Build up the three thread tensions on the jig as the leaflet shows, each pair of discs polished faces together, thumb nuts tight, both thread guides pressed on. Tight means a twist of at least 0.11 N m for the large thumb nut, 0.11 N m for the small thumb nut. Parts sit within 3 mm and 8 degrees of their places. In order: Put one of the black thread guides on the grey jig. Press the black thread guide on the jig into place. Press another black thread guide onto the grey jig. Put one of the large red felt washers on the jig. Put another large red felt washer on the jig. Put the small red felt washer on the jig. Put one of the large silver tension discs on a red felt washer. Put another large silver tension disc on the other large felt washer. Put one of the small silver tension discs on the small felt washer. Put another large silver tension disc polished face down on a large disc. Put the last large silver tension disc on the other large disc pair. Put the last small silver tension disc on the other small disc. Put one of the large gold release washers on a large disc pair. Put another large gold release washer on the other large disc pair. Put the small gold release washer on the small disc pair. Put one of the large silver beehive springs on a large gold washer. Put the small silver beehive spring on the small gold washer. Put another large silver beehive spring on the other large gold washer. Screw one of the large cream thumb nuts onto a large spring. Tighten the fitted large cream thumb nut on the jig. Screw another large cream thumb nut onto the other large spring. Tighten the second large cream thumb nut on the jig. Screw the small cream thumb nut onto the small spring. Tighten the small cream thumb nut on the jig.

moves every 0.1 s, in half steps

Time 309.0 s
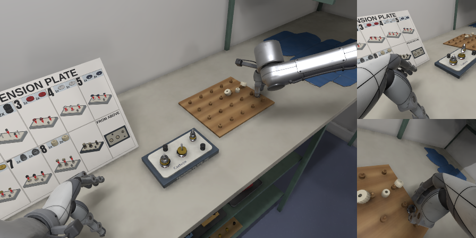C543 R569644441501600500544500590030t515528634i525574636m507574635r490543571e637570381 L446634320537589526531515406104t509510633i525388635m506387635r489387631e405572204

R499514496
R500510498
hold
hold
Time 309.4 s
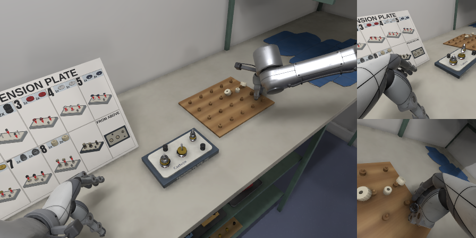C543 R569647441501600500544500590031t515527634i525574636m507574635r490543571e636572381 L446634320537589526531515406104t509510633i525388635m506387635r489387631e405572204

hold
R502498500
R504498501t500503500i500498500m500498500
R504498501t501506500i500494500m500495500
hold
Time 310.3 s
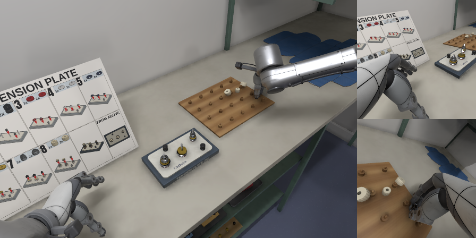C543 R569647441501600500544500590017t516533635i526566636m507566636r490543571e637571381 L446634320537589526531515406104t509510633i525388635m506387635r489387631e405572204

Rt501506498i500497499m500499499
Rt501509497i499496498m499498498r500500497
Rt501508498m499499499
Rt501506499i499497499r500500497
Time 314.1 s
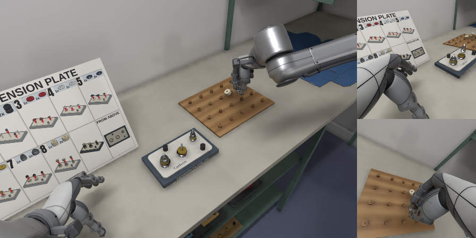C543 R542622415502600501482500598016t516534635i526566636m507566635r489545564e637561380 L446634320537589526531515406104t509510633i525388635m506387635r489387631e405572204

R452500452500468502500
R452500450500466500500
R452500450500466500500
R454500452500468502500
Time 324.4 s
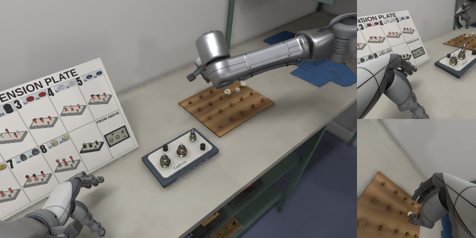C543 R522624429540590517463499593034t514526635i525575635m506576635r489544571e602571394 L445634320537589526531515406104t509510633i525388635m506387635r489387631e405572204

R522502544512526493500
R525514541510518494500
R532532536505510497500
R533544526
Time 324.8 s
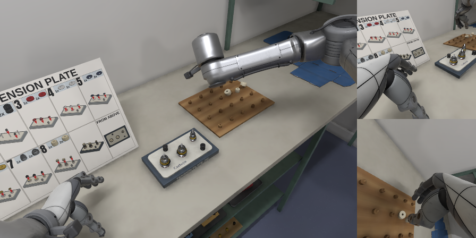C543 R528626439547587516478494597034t514526635i525575635m506576635r489544571e600574394 L445634320537589526531515406104t509510633i525388635m506387635r489387631e405572204

R531546516
R523538507
R516526504
R510516500
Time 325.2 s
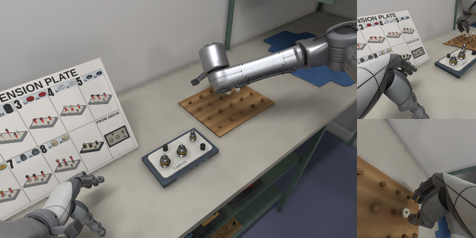C543 R533636443547587516478494597034t514526635i525575635m506576635r489544571e603577393 L446634320537589526531515406104t509510633i525388635m506387635r489387631e405572204

R508512500
R508508500
R506508499
R506506499
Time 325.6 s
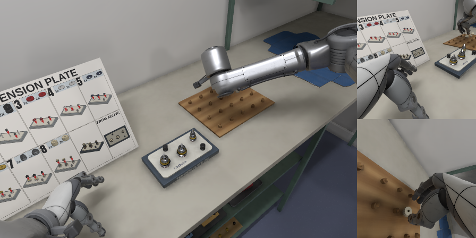C543 R535638443547587516478494597034t514526635i525575635m506576635r489544571e604578393 L446634320537589526531515406104t509510633i525388635m506387635r489387631e405572204

R504506499
R504502499
R502500499
hold
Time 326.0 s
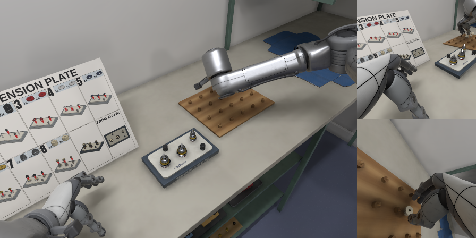C543 R535639443547587516478494597034t514526635i525575635m506576635r489544571e605578393 L446634320537589526531515406104t509510633i525388635m506387635r489387631e405572204

hold
R504504499
R506510499
R510516500
R512520503e498504500
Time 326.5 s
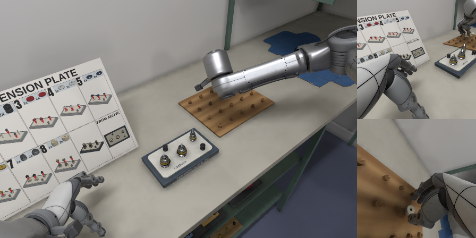C543 R536641443547587516478494597034t514526635i525575635m506576635r489544571e605579393 L446634320537589526531515406104t509510633i525388635m506387635r489387631e405572204

R514520503
R512518501
R510514500
R506508499
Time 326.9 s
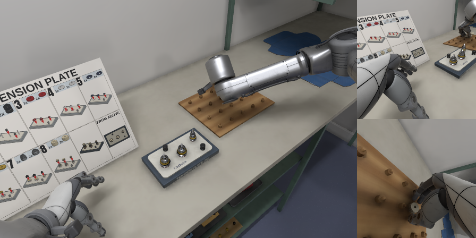C543 R539646444547587516478494597034t514526635i525575635m506576635r489544571e606580393 L446634320537589526531515406104t509510633i525388635m506387635r489387631e405572204

R504502499
hold
hold
hold
Rt501505500i500497500m500496500
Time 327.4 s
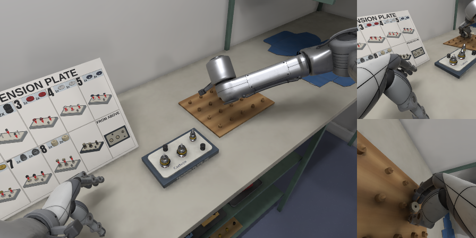C543 R539646444547587516478494597034t514526635i525575635m506576635r489544571e607580392 L446634320537589526531515406104t509510633i525388635m506387635r489387631e405572204

Rt501507500i500495500m500495500
Rm500495500
Rt501505500i500495500m500495500
Rt501505500i500495500m500495500
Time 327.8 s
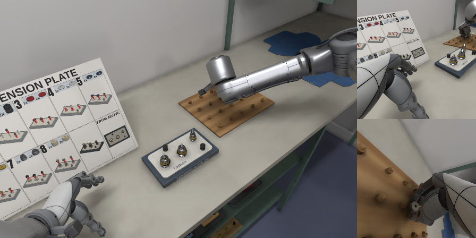C543 R539646444547587516478494597022t516533635i525570635m506570636r489544571e607580392 L446634320537589526531515406104t509510633i525388635m506387635r489387631e405572204

Rt501505500i500495500m500495500
Rt500500499i500500499m500497500
Rt501506498i500498499m500498499r500500499
Rt501511497i499496499m500497498r500500497
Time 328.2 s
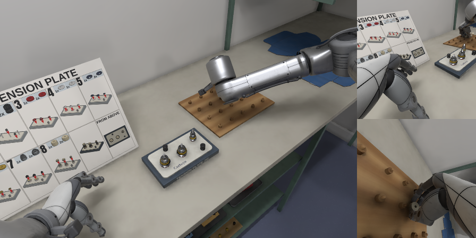C543 R539646444547587516478494597019t516533634i526569635m506568636r489544571e607580392 L446634320537589526531515406104t509510633i525388635m506387635r489387631e405572204

Rt501511497m500497498
Rt501510498i499495499m500496498r500500497
Rt501509497r500500497
Rt501509498r500500497
Rt501509497r500500497
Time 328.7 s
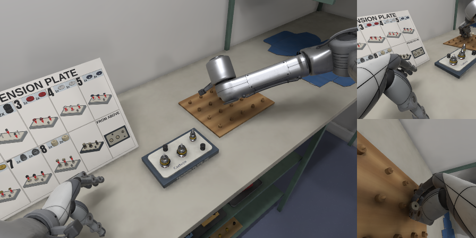C543 R539646444547587516478494597017t516535634i525569636m506568635r490544567e607580392 L446634320537589526531515406104t509510633i525388635m506387635r489387631e405572204

Rt501509498r500501497
R500496498
R500494498t500509498r500501497
R500488498
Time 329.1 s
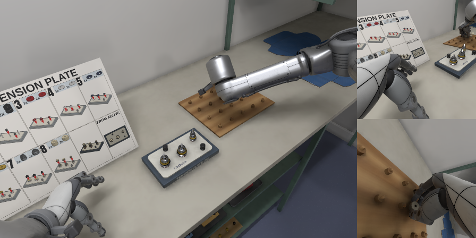C543 R539646444547587516478494597017t516535634i525569636m506568635r489545562e607580392 L446634320537589526531515406104t509510633i525388635m506387635r489387631e405572204

R499484498
R499480498t500509497r499501499
R497480497t500509497
R499482498t500509497r500502499
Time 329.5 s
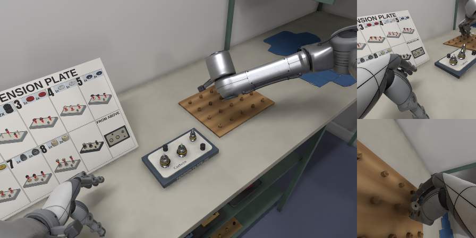C543 R538642444547587516478494597017t516535634i525569636m506568635r489546561e607579393 L446634320537589526531515406104t509510633i525388635m506387635r489387631e405572204

Rt500509498r500501499
Rt500509498
Rt500509498
Rt500509498
R500488498t500509498
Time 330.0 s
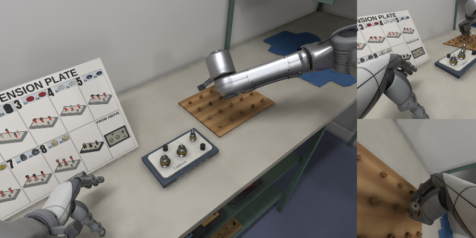C543 R538641444547587516478494597017t516535634i525569636m506568635r489547560e607578393 L446634320537589526531515406104t509510633i525388635m506387635r489387631e405572204

R500474498t500509498
R501456496t500509497
R499442496t500509497
R496436489t500509497
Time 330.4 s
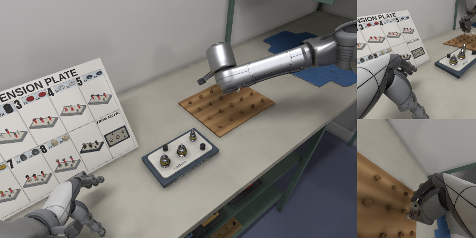C543 R538635444547587516478494597017t516535634i525569636m506568635r489547560e608575393 L446634320537589526531515406104t509510633i525388635m506387635r489387631e405572204

R489438477500498500500t500508498e493470504
R482452465498492501500t500508498
R476472455493484504500t500508498
R471488448490478506500t500509498
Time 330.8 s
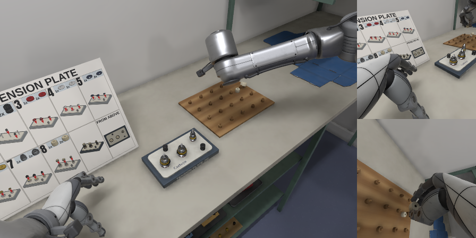C543 R535625439546587517474494597018t516535634i525569636m506568635r489547560e608570393 L445634320538589526531515406104t509510633i525388635m506387635r489387631e405572204

R466496443490476508500t500509498
R465498440492476508500t500509498
R465496438492478508500t500509498
R465494440490478508500t500509498
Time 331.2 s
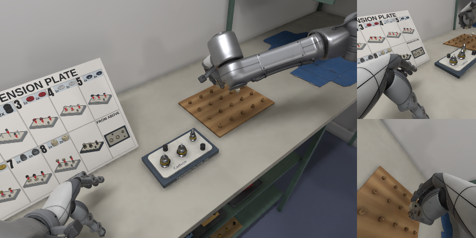C543 R527624426537591519457499590017t516535634i525569636m506568635r489547560e610570392 L446634320537589526531515406104t509510633i525388635m506387635r489387631e405572204

R463494440490478508500t500509498e493496503
R461494439490478508500t500509497
R463496438490478508500t500509497
R465500438490478508500t500508497
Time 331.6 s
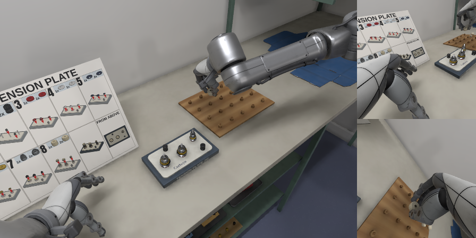C543 R519623415530594518445501583017t516535634i525569636m506568635r489547560e608569393 L446634320537589526531515406104t509510633i525388635m506387635r489387631e405572204

R467502439492478508500t500508498i499494498
R465500438492478508500t500508498
R463496440492478508500t500509498
R462494442490478508500t500509498i500496499e480502506
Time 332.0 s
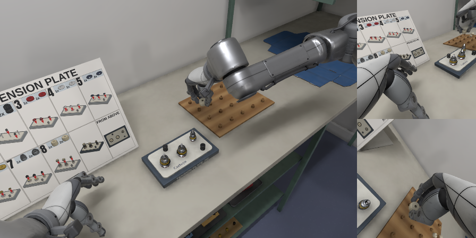C543 R511624402522596517432502573017t516534634i525568635m506567635r489547560e606571393 L446634320537589526531515406104t509510633i525388635m506387635r489387631e405572204

R463494440490476508500t500508498m500498499
R463494440492476508500t499507498r500500501
R465496440492478508500t499506498i499497499r500499502
R464498442490478508500t499506498
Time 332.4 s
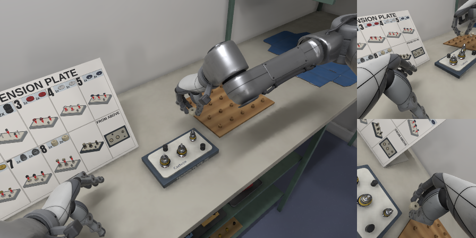C543 R502623389513598514419502559018t516534634i526568635m506568635r489546561e602573394 L445634320537589526531515406104t509510633i525388635m506387635r489387631e405572204

R465500440490478508500t499506498
R463498438492478508500t499507499i499496499r500500501e470510503
R463498438492478508500t499506499
R463496440492478508500t499507499
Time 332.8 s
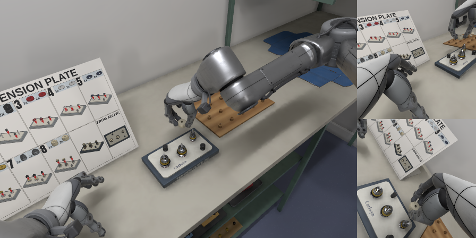C543 R494623376506599510411501546018t516534635i526568635m506568635r489546562e597575394 L445634320537589526531515406104t509510633i525388635m506387635r489387631e405572204

R466496443490478508500t500508498
R468496443490476508500t499507498
R472498446490474508500t499507498
R475504451492478508500t499507498
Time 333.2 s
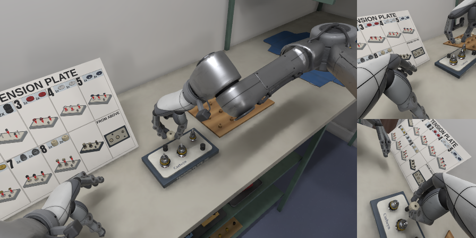C543 R486623364500600504404499529018t516534634i526569635m506568635r489546563e591578395 L445634320537589526531515406104t509510633i525388635m506387635r489387631e405572204

R477510460494486507500t499508498i499495499r500500499
R482516471t499508498
R492522484498498501500t499506499i500496499
R499520494t499506499
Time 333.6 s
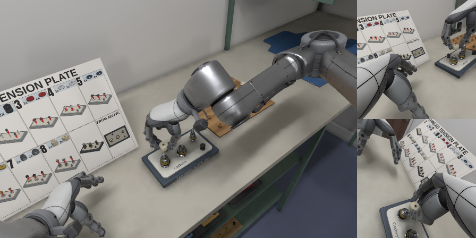C543 R482626358497600501403497523018t516534635i526568636m506568635r489546562e587582394 L445634320537589526531515406104t509510633i525388635m506387635r489387631e405572204

R502516499t499506499m500498500r500500501
R502510500t499507498
R500510500t499507498
R500510500t499507498
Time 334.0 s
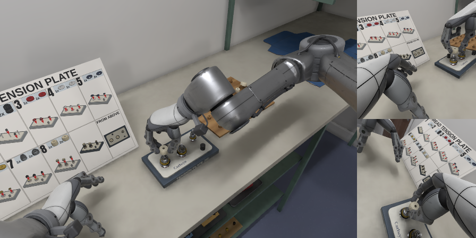C543 R482629358497600501403497523018t516534635i526568635m506568636r489546563e588585394 L445634320537589526531515406104t509510633i525388635m506387635r489387631e405572204

R502508499t499506498i499496499
R502504499t499506498
Rt499506498
Rt499506498
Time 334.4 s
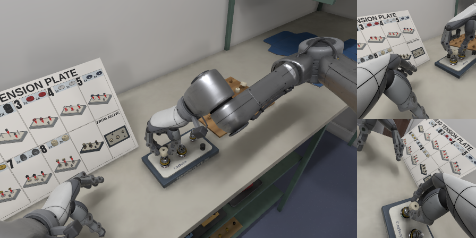C543 R482630358497600501403497523018t516534634i526568635m506568636r489546563e588586394 L445634320537589526531515406104t509510633i525388635m506387635r489387631e405572204

Rt499506499
Rt499506499
Rt499506499
R502500500t499507498
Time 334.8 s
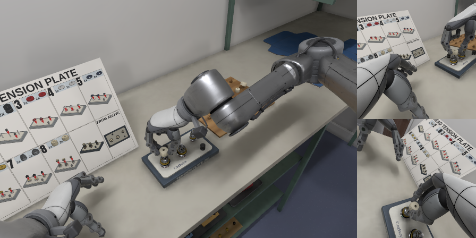C543 R482630358497600501403497523018t516534635i526568635m506568636r489546563e588586394 L445634320538589526531515406104t509510633i525388635m506387635r489387631e405572204

R502504500t499507498
R500506498t499506498
R500504498t499506498
R502504499t499506499
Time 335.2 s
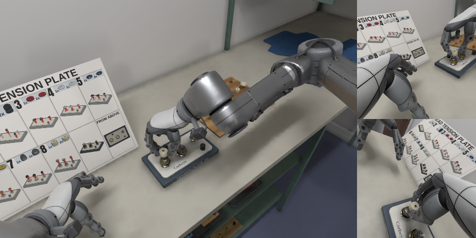C543 R481631358497600501403497523018t516534634i526568635m506568636r489546563e587587394 L445634320537589526531515406104t509510633i525388635m506387635r489387631e405572204

Rt499506499
R503502497t499506499
Rt499506498
Rt499506498
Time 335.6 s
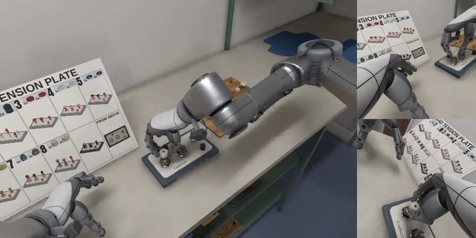C543 R482632358497600501403497523018t516534635i526568635m506568636r489546563e587587394 L445634320537589526531515406104t509510633i525388635m506387635r489387631e405572204

Rt499506498
Rt499506499
Rt499506499
Rt499506499
